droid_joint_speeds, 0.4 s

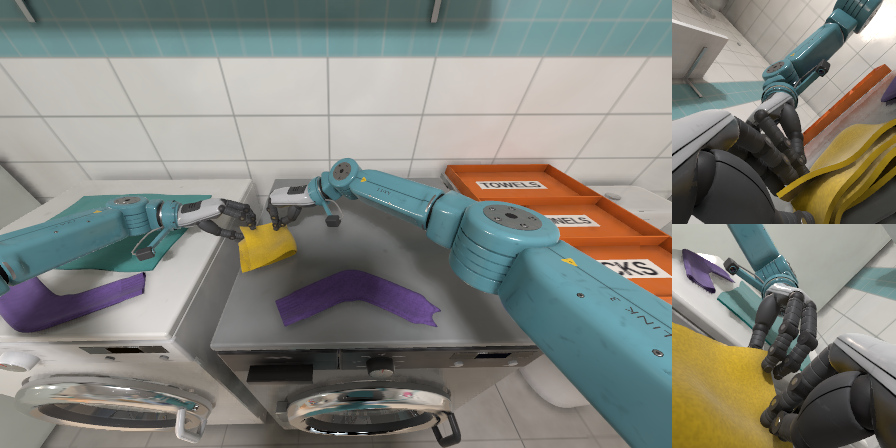R joints 97 -2 -90 42 -44 42 118, 637 146 30, 6 40 -91, 15 90 41, 0, tips 12 47 122, 21 47 124, 2 47 124. L joints 91 52 -93 66 -6 59 79, 615 220 33, 17 -65 -74, -19 72 -67, 26, tips 15 -26 124, 21 -67 125, 4 -67 125. Torso joints 184. Base. Head 0 40. Camera 208 0 396, 76 0 -65, 0 -100 0

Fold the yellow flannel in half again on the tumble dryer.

[0.00, 0.00, 0.00, 0.00, 0.00, 0.00, 0.00, 1.00, 0.000, 0.000, 0.000, 0.000, 0.000, 0.000, 0.000, 0.000, 0.000, 0.05, 0.00, 0.00, 0.05, -0.02, -0.04, 0.07, 0.73, 0.000, 0.000, 0.000, 0.000, 0.000, 0.000, 0.000, 0.000, 0.000, 0.000, 0.000, 0.000, 0.000, 0.00, 0.00]
